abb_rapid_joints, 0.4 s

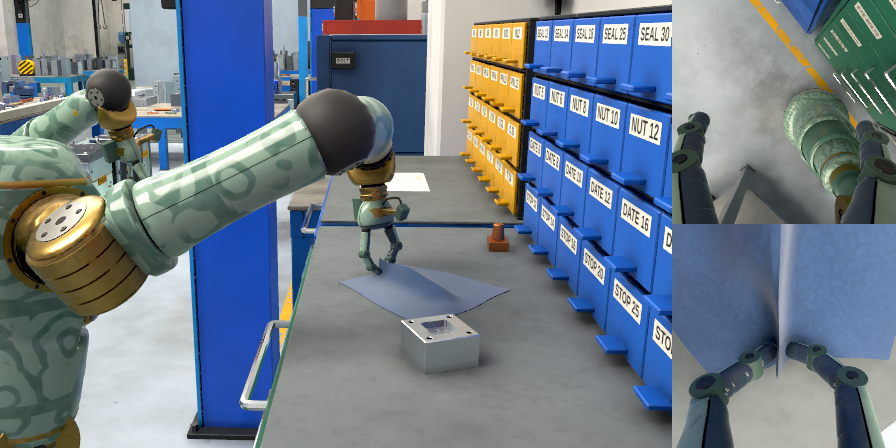R joints -52 146 53 89 -68 83 48, 445 -183 9, -1 -17 -98, -100 8 0, 3, tips 0 -9 94, 0 5 95. L joints 87 67 -46 134 -81 115 -25, 299 221 72, 25 5 -97, 1 -100 -5, 83, tips 0 50 96, 0 -49 97. Torso joints 369. Camera -250 -854 324, 65 72 -25, 74 -67 0
T_ROB_R: MoveAbsJ [-51.8,146.0,53.3,88.7,-68.5,83.2,48.0], vmax, fine, tool0;
T_ROB_R: g_MoveTo 3.3;
T_ROB_R: Set_thumb [0.0,-8.8,94.4];
T_ROB_R: Set_index [0.0,5.4,94.7];
T_ROB_L: MoveAbsJ [87.3,67.3,-46.1,134.3,-80.5,115.1,-25.0], vmax, fine, tool0;
T_ROB_L: g_MoveTo 83.2;
T_ROB_L: Set_thumb [0.0,49.7,96.4];
T_ROB_L: Set_index [0.0,-49.3,96.7];
Set_torso [369.5];

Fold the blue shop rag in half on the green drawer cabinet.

T_ROB_R: MoveAbsJ [-50.6,146.3,57.3,87.5,-69.3,88.9,42.1], vmax, fine, tool0;
T_ROB_R: g_MoveTo 22.9;
T_ROB_R: Set_thumb [0.0,-18.3,96.5];
T_ROB_R: Set_index [0.0,18.0,96.8];
T_ROB_L: MoveAbsJ [87.3,67.3,-46.0,134.3,-80.4,115.2,-24.9], vmax, fine, tool0;
